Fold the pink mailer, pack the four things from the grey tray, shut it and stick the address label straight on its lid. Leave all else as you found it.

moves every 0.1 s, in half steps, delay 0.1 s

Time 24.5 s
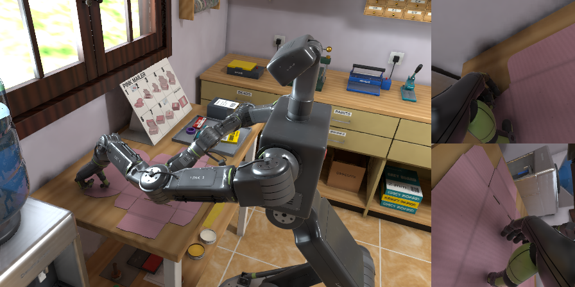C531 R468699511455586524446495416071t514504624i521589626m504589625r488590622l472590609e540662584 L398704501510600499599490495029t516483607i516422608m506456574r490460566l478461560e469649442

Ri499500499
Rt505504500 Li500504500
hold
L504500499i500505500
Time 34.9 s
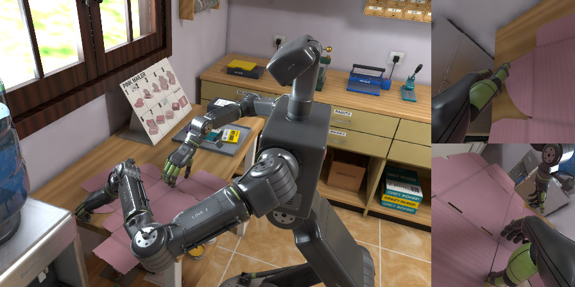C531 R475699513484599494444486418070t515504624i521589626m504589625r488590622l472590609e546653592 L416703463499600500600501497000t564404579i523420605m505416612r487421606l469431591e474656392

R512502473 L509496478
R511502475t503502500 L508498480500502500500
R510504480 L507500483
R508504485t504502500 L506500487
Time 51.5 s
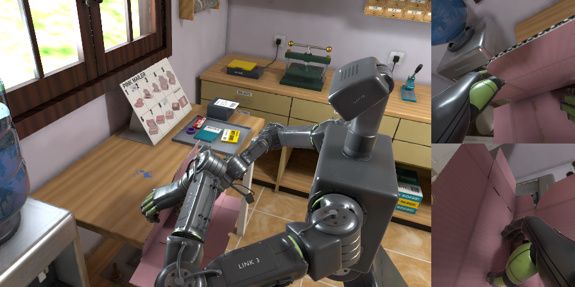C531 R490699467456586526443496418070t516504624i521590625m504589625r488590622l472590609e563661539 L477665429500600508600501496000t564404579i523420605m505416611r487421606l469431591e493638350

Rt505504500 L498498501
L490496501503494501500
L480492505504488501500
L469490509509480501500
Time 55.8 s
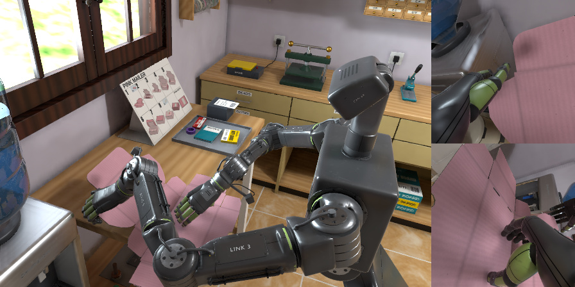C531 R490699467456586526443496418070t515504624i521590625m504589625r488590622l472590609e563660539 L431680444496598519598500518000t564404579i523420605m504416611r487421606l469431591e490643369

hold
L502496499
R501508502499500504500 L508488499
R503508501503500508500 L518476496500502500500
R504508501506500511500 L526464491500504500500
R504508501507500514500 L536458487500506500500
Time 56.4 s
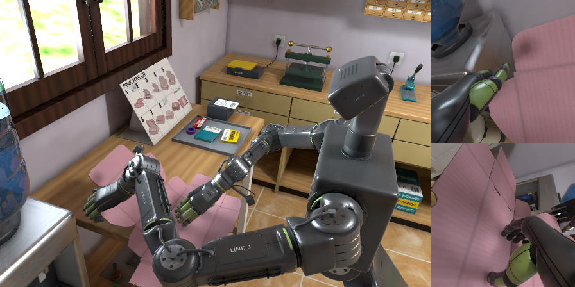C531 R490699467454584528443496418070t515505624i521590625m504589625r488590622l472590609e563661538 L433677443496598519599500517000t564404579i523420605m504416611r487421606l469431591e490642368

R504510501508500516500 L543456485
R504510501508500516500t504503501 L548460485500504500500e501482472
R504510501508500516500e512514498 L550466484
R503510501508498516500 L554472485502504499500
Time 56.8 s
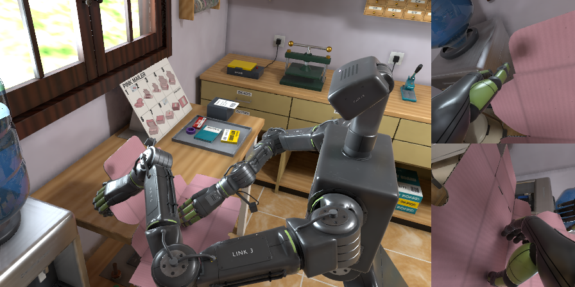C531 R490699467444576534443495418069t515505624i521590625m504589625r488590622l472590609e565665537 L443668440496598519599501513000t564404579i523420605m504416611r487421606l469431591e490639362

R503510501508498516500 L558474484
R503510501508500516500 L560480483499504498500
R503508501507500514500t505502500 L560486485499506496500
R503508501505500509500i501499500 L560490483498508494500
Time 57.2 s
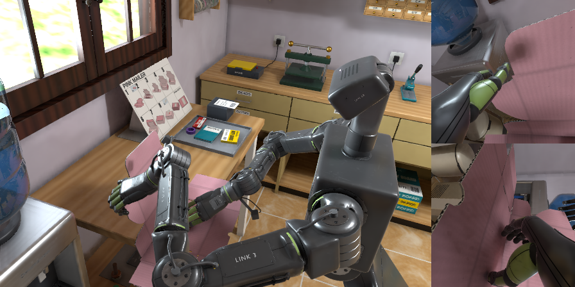C531 R491700466436566539444494417069t514505625i521590625m504589625r488590622l472590609e567668536 L455663436497598520599501511000t564404579i523420605m504416611r487421606l469431591e491638356

R503506501502500506500 L559494481495510491500
L556496478494512489500
Rt506502500 L556500478492516488500
R501506502 L558504477490518484500m501501501
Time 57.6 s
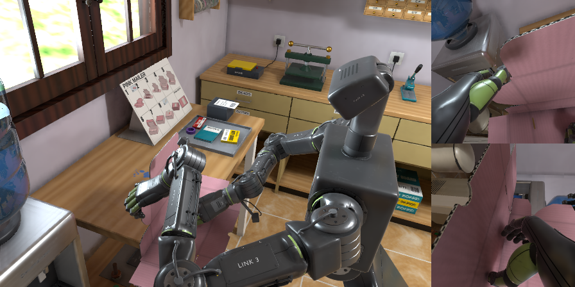C531 R491700466434563540444494417069t514505624i521590625m504589625r488590622l472590609e568669535 L467663432505598517600495503000t564404579i523420605m505415611r487421606l469431591e493638351

L558504477490518484500e506490481
Rt506502501 L556506478488520485500
L555512480490520483500
R501506504i501499501 L553516481491518482500m499502499
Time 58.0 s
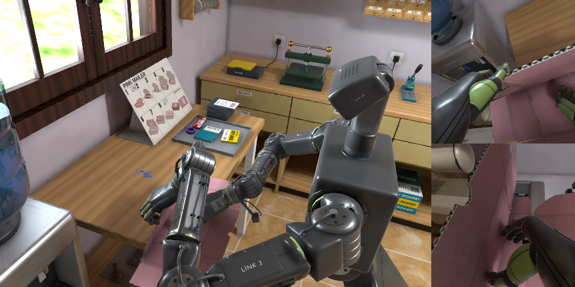C531 R491700466434563540444494417070t514504624i521589625m504589625r488590622l472590609e568669535 L480664426517598508598484489000t564404579i523420605m506415612r487421606l469431591e494637347

Rt507502500 L551522482494516483500
L549526482495514485500
Rt507501500 L538524487495512487500
L527518492497508491500
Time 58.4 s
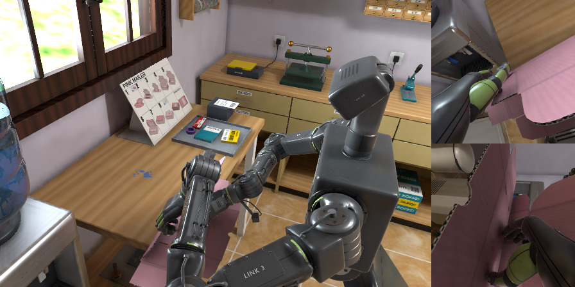C531 R491700466433563540444494417069t515505624i521589626m504589625r488590622l472590609e568669536 L491669422529596500594471479000t564404579i523420605m505416611r487421606l469431591e496639344

Ri501500500 L516510496500504494500
R501506504499500498500 Lm500502500
Ri501500499
hold
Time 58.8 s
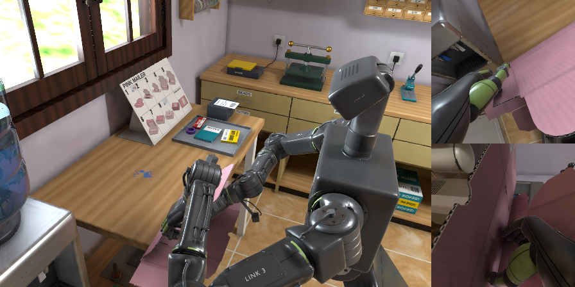C531 R491700466433563540445494417069t515505624i521589626m504589625r488590622l473590609e568669536 L493671421533594499592468477000t564404579i523420605m504416611r487421606l469431591e497640342

Rl499502499 L501496502
L493490505499496504500
L482482509501494508500
L467474516502490512500m501500500
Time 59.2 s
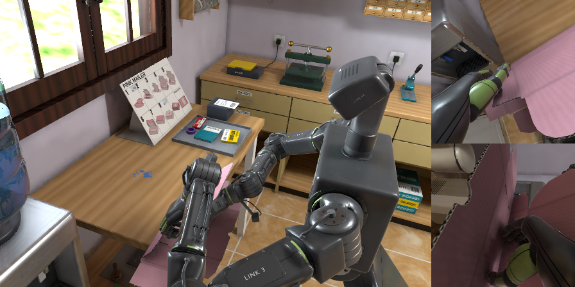C531 R491700466434563540444494417070t515505624i521589625m504589625r488590622l473589609e568669536 L492670422531595500593470478000t564404579i523420605m504417611r487421606l469431591e497640343

Rl499503499 L456468520505486515500
R501506502496498495500t507500501i500499501 L450470522508482516500
R501504502494498489500 L449476523509480518500
R499502504493498486500 L446482521509480518500
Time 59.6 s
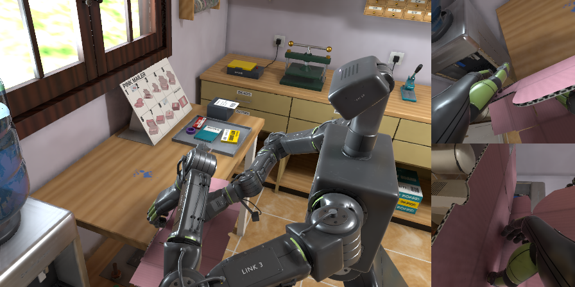C531 R491700466435565539445494417070t515504625i521589625m504589625r488590622l473590609e567669536 L482664426520598507597481488000t564404579i523420605m505417611r487421606l469431591e495637347

R498502505491496482500 L444486520510480517500m500499500
R498502505490496478500 L444492520512480515500
R496502506490496478500 L444496522510482516500m499500500e495498515
R496502506490496478500t505501500 L444500522507484514500
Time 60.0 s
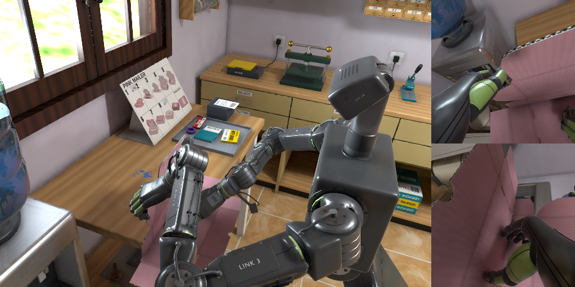C531 R490699466443575533446497416070t517504625i520589626m504589625r488590622l473590609e565664537 L468662431507598516600493502000t564404579i523420605m505416611r487421606l469431591e493637350

R498502505490496478500 L446502521506488511500
R498504505490494478500t503501499i502501499 L457506515505492507500
R496504506490494478500t502501499 L470504511502494506500
R496504506490492478500t500501500 L486500507501496504500
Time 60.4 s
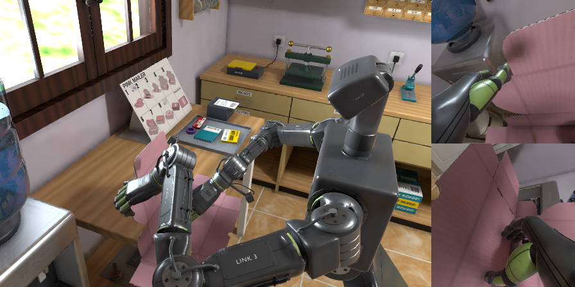C531 R489699467454585526449499414070t520504624i520589625m504589625r488590622l473590609e562658539 L457663435499598520600499510000t564404579i523420605m505416611r487421606l469431591e492638354

R496504506490490478500t499501500 L497498503
R498504505491490480500t498501500
R497506503491490480500t497501500i502500501
R495506504491490480500t497500500
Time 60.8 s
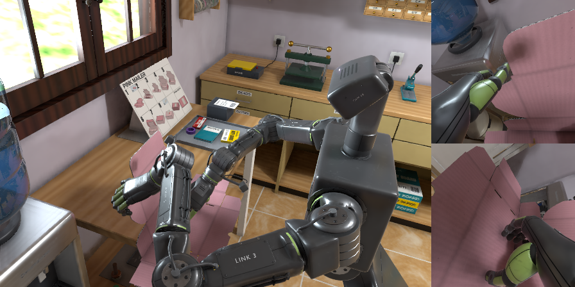C531 R488699467466592517455499411069t518505624i520589625m504589625r488590622l473590609e560653541 L456663436498598520599500511000t564404579i523420605m505416611r487421606l469431591e492638355

R495506504493490479500t497499500i503500501
R495506504493490479500i503501501
R497506503493490479500
R497508503494490479500
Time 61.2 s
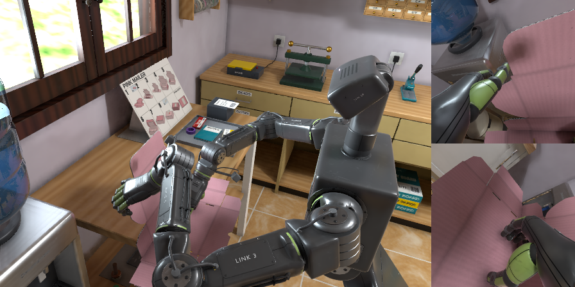C531 R486699468478597507461498408070t515504624i521589626m504589625r488590622l473591609e558650540 L456663436498598520599500511000t564404579i523420605m505416611r487421606l469431591e492638355

R497508503494490479500i502501500
R498508501496490482500
R500506500497492486500
hold
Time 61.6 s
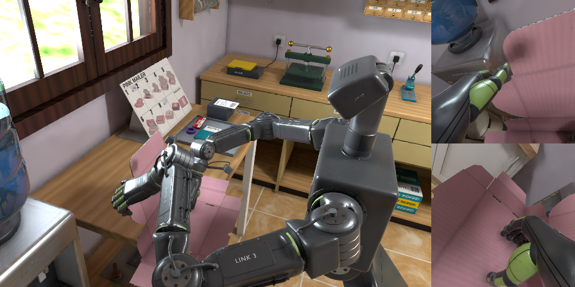C531 R486700468490600501467498406071t516503624i522589626m504589625r488590622l473591609e554650538 L456663436498598520599500511000t564404579i523420605m505416611r487421606l469431591e492638355

Rt499501500
R503506501i500500499
hold
R503502501500500500500
R507486502500504500500t498502500
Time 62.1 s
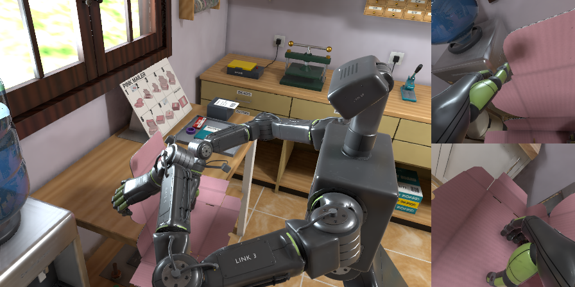C531 R486700468492600501468499405071t516503624i522590625m504589625r488590622l473591609e553649537 L456663436498598520599500511000t564404579i523420605m505416611r487421606l469431591e492638355

R509468501500508500500e502480512
R512462504500516500500i499499501
R516470509499524498500t501500501
R522478520497530499500t501499500
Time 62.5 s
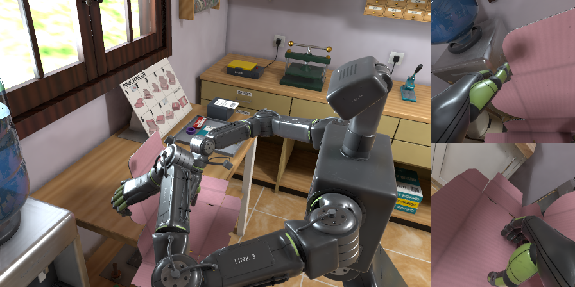C531 R487695469493600502462499408069t514505624i522590625m504589625r488590622l473591609e554646539 L456664436498598520599500511000t564404579i523420605m505416611r487421606l469431591e492638355

R524486532497532499500
R527492541497532497500
R528494547497532497500
R527494552499532496500
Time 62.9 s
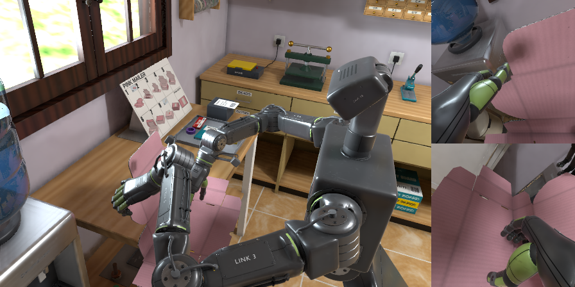C531 R492692475495600502441498419070t515504624i521589626m504589625r488590622l473591609e562644545 L456663436498598520599500511000t564404579i523420605m504416611r487421606l469431591e492638355

R528496554499532496500
R526496554497532497500
R523498553497532499500
R521498548499532498500e543486519
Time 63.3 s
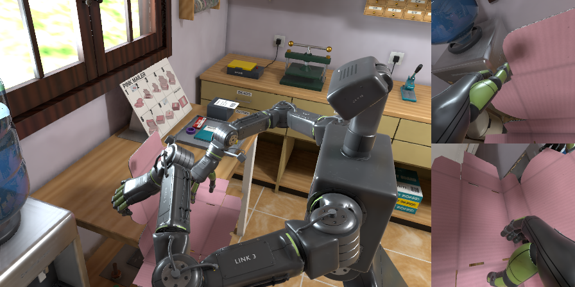C531 R497691487498600501423499436070t515504624i521589626m504589625r488590622l473591609e573643552 L456663436498598520599500511000t564404579i523420605m505416611r487421606l469431591e492638355

R518498545499532496500
R513498542495532498500
R510498541493532498500
R507500544494532500500
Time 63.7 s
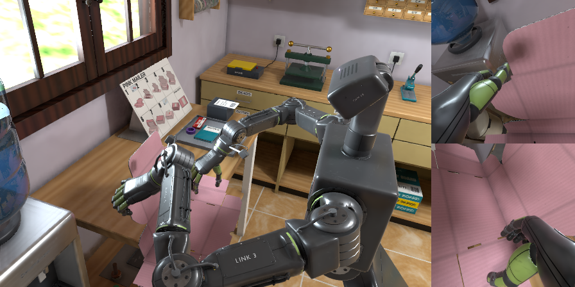C531 R501691497499600499410499456070t515504624i521589626m504589625r488590622l473591609e583641555 L456664436498598520599500511000t564404579i523420605m505416611r487421606l469431591e492638355

R504502545496532499500
R502502546496532499500
R499502545494532500500
R500504540494532500500
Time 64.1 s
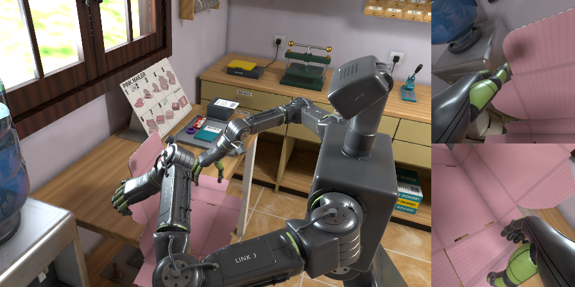C531 R502692507499600494402498479070t515504624i521589626m504589625r488590622l473591609e589641557 L456663436498598520599500511000t564404579i523420605m505416611r487421606l469431591e492638355

R501506538494532500500
R498508530494532500500
R498508524494532500500
R501508515496528499500
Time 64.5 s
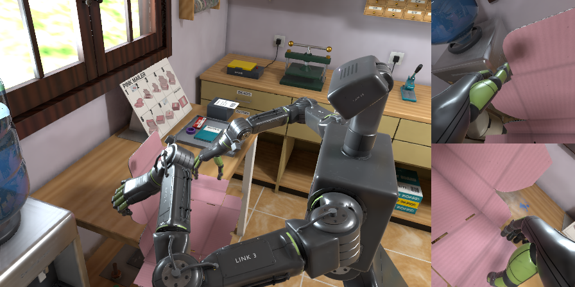C531 R501694515497599489400497504070t515504624i521589626m504589625r488590622l473591609e593641557 L456663436498598520599500511000t564404579i523420605m505416611r487421606l469431591e492638355

R503508508496522499500
R503510501498512501500
R501514497500504500500
R501516497
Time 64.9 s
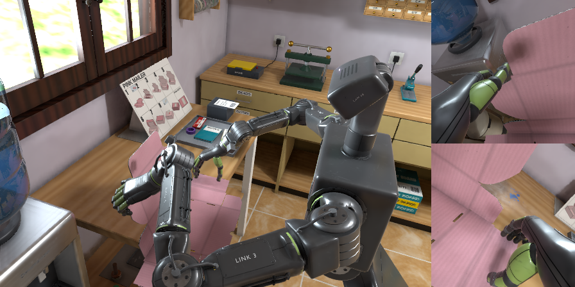C531 R501696517495599487402498520070t515504624i521589626m504589625r488590622l473591609e594643557 L456663436498598520599500511000t564404579i523420605m505416611r487421606l469431591e492638355

R501516497
R501514497
R500508500
R502506499
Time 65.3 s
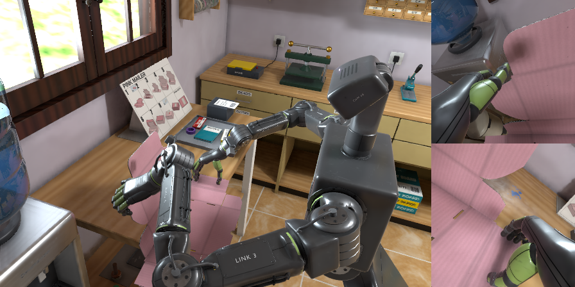C531 R501699517495599487402498520070t515504624i521589626m504589625r488590622l473591609e594644557 L456663436498598520599500511000t564404579i523420605m505416611r487421606l469431591e492638355

hold
hold
Rm500502501 L515496495500502500500
L530494489499504498500
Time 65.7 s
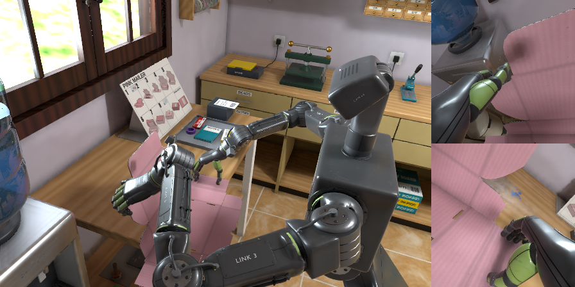C531 R501700517494599487402497520070t515504624i521589626m504588625r488590622l473591609e594644557 L456663436498598520599500511000t564404579i523420605m505416611r487421606l469431591e492638355

L547494483498508494500
Rt500501501m499503501 L558494479495510491500
L561498476492516488500
L559502475490520484500e505490479
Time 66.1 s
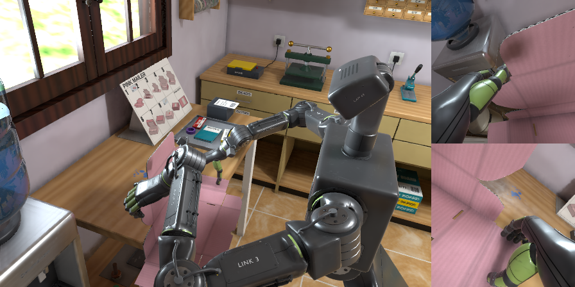C531 R501699517494599487402497520069t515504625i521589626m504588625r488590622l473591609e594644557 L467663432503598518600496504000t564404579i523420605m505416611r487421606l469431591e493638352

Re496496501 L558506477489520481500
L558508477489520481500
Rm500503501 L556512478490522483500
L555520476490520483500m501500500
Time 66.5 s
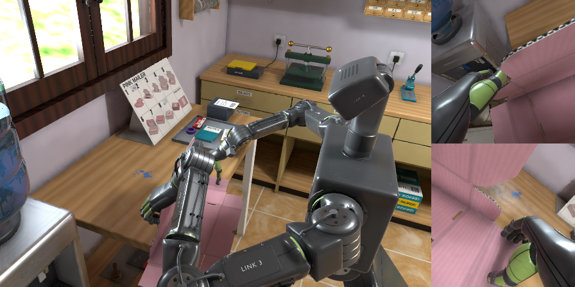C531 R501699517494599487402497520070t514504625i521589626m504589625r488590622l473591609e593644557 L480664427518598508598483490000t564404579i523420605m505416611r487421606l469431591e494637348

Rt501500499 L555526476491518482500
L554532479493516481500
Rm500503500 L548538481495514480500
L545542484494512479500
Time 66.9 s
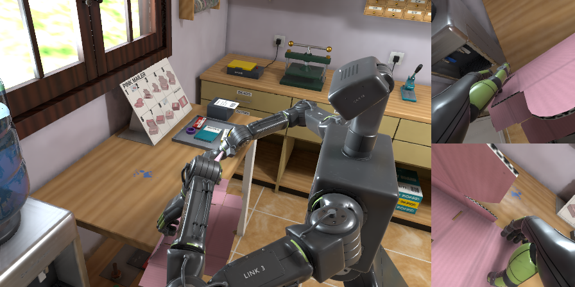C531 R501699517494599487402497520069t515505624i521589626m504589625r488590622l473591609e593644557 L492671422531595499593469479000t564404579i523420605m505416611r487421606l469431591e496639344

L541548485494508479500m499501501
L540550488494504479500
L530544489495502480500
Rt500499501 L521532493496500484500
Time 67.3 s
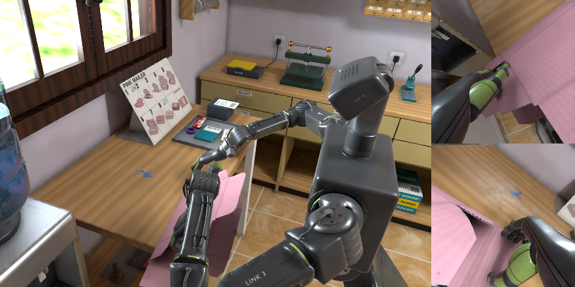C531 R501700517494599487402497520070t515505624i521589626m504590625r488590622l473591609e593644557 L501681419546589494585454475000t564404579i523420605m505417611r487421606l469431591e499644341

L511518496m500499500
Li500499501
Rm499502501
hold
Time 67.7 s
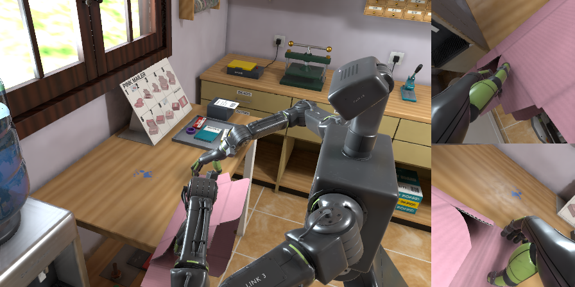C531 R501699517495599487402497520070t515505625i521589626m504590625r488590622l473591609e593644557 L503684418550586493583450476000t564404579i523421604m505416611r487421606l469431591e500646340

L500498500i500498501
L496488501499500504500
L489474506501500510500
L477458508505500515500i500498501
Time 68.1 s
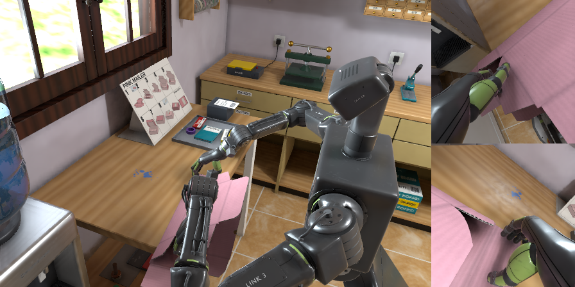C531 R501699517494599487402497520070t514505625i521589626m504590625r488590622l473591609e593644557 L502682418548587493584452476000t564404579i523420604m505416611r487421606l469431591e499646340

Rt501499499 L468446511507498521500
L460446514506492523500
Rt502499499 L459452517506490521500i500501500
Rt501500500m500501501 L455456518505488520500
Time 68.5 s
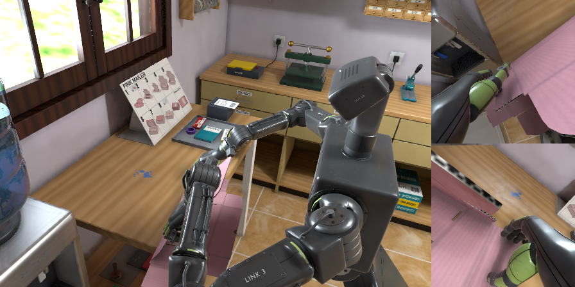C531 R501699517494599487402497520070t515504624i521589626m504590625r488590622l473591609e593644557 L494672421534594499591466478000t564404579i523418605m505416611r487421606l469431591e497641342

Rt500500501 L454460519505486520500e487466517
Rm500501500 L452470519505484520500i500501499e488460513
L448476521509480518500
L444484522510478517500
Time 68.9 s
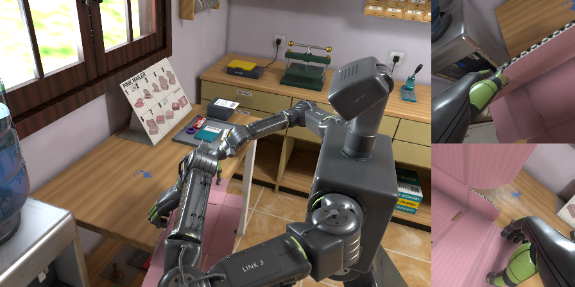C531 R501699517494599487402497520070t516504625i521589626m504590625r488590622l473591609e593644557 L483665426520598505597480487000t564404579i523419605m505416611r487421606l469431591e495635346

Rt499500499 L443486525512478517500
L440492523512478517500
Rm500500501 L440496522510480517500
Rt499501500 L451496518510484516500
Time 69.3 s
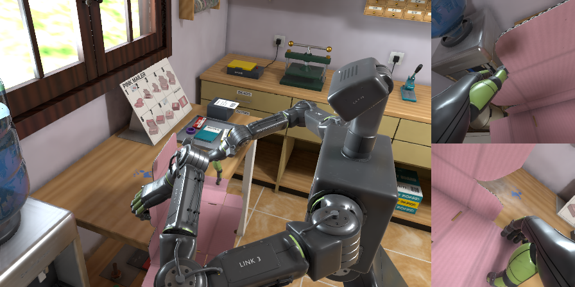C531 R501700517494599487402497520071t516504624i521589626m504590625r488590622l473591609e593644557 L469663431507599516600493502000t564404579i523420604m505416611r487421606l469431591e493635349

L467496514508488512500e497498510
Rt499501500m499500501 L483498506
L496498501501498504500
hold
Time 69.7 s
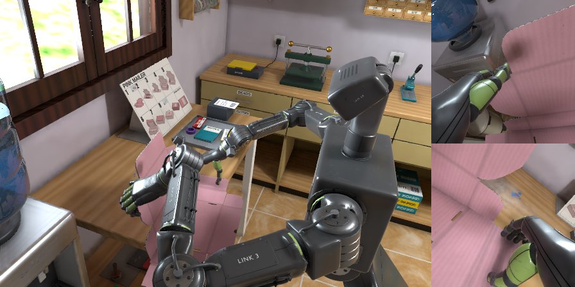C531 R501700517494599487402497520070t515504624i521589626m504590625r488590622l473591609e593644557 L462662434499598520600499509000t564404579i523420604m505416611r487421606l469431591e492635352

L502498499
hold
Rt500500501 L494502500r500501500
L483506500500498500500
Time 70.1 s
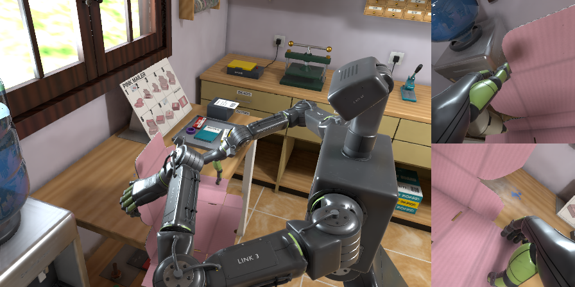C531 R501699517494599487402496520070t515505624i521589626m504590625r488590622l473591609e593644557 L462663434498598521600500509000t564404579i523420604m505416611r487421606l469431591e492635352

L469512503498496501500
Rt500499500m500499500 L459514504498494501500
L455518505
L458524507498496501500
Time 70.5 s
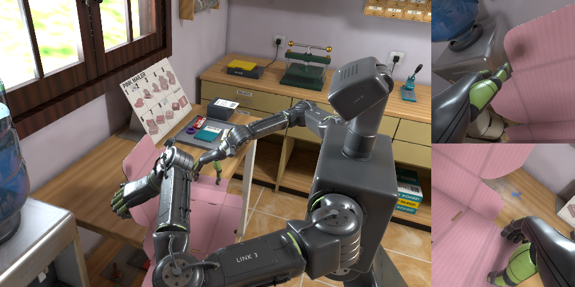C531 R501699517494599487402497520070t515505625i521589626m504590625r488590622l473591609e593644557 L454666435498598520599500513000t564404579i523420604m505416611r487422606l469431591e492636354

L460526508499494503500
L462526507499494503500
L463528509500494500500
L465532508500494500500
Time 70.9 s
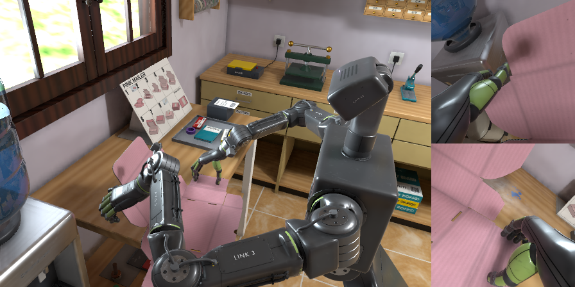C531 R500699517494599487402497520070t515505625i521589626m504590625r488590622l473591609e593644557 L445672437497598518599500516000t564404579i523420604m505416611r487422606l469431591e491638357

L469534507498494501500
L470534506498494501500e497506520
Rt501499499 L477530506498496501500
L485524505
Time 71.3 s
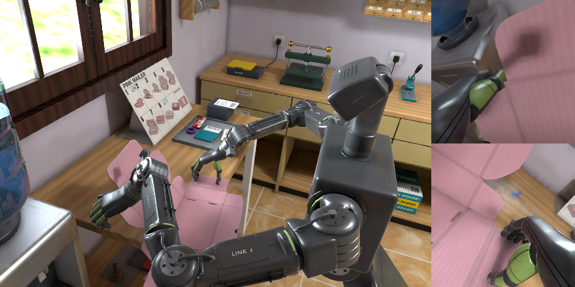C531 R501699517494599487402497520070t514504625i521589626m504589625r488590622l473591609e593644557 L438679438497598517598500520000t564404579i523420604m505416611r487422606l469431591e490640362

L497516503498498501500
Lt501501501
Rt500501501 L505500502
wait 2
R504510499 L513492500
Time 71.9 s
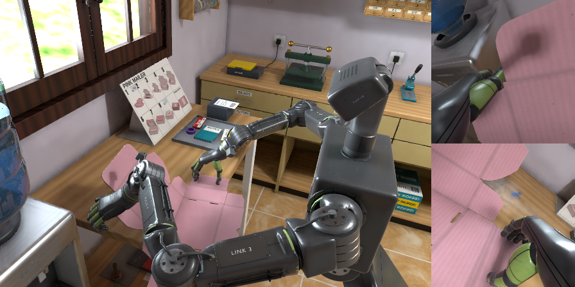C531 R501700517494599487402497520070t515504624i521589626m504589625r488590622l473591609e593644557 L436681438496599517598500522000t564404580i523420604m505416611r487422606l469431591e490641364

R504514499 L521482499501502502500
R504516499t499501500m500501501 L533470497
R506520498 L542462492
L545460488502500499500
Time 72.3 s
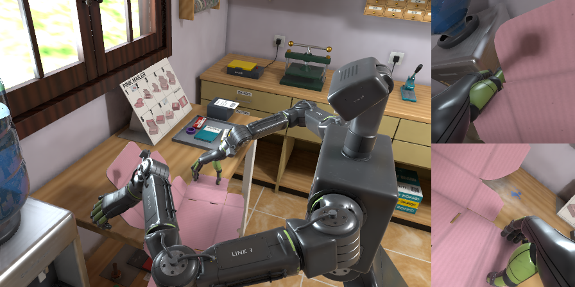C531 R500700517494599487402497520070t515504625i521589626m504588625r488590622l473591609e593644557 L440678438496598518598500521000t564404580i523420604m505416611r487422606l469431591e490641362

L545464488503502501500
Rm501502501 L547466488
L548466487500504500500
Rt499502500 L551468488501506497500e503484480
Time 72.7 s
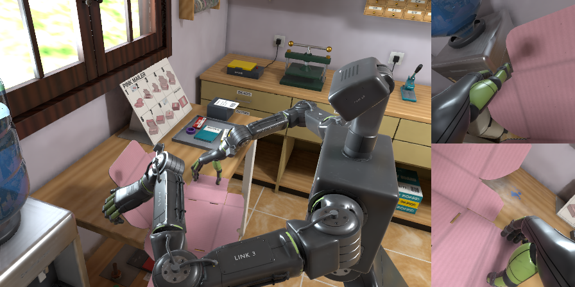C531 R500700517494599487402497520070t515503624i521589626m504588625r488590622l473591609e593644557 L450670436495598519598501520000t565405580i523420604m505416611r487422606l469431591e491639357

L554474491501506497500
L556480491500506500500
L557484488500506500500
Rm500503501 L557486488499508496500i500500501
